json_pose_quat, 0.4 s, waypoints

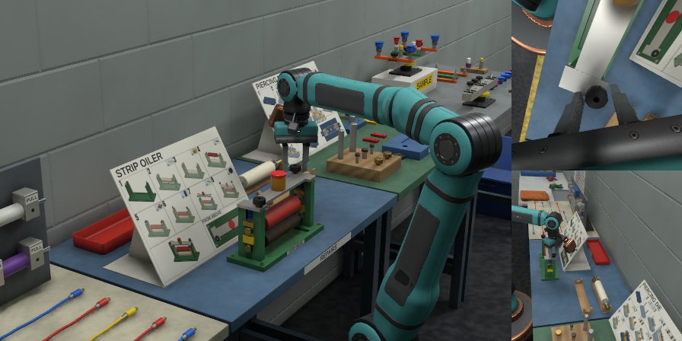R 351 -206 995, 0 0 -100, 92 38 0, 40. Base. Camera -169 1783 1724, 28 -90 -34, -95 -30 0
{"arm": {"position": [0.351, -0.206, 0.995], "rotation": [0.001, 0.555, 0.832, 0.000], "gripper": 0.040}, "base": [0.000, 0.000, 0.000]}

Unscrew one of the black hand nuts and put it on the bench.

{"arm": {"rotation": [0.000, 0.883, 0.470, 0.001]}}
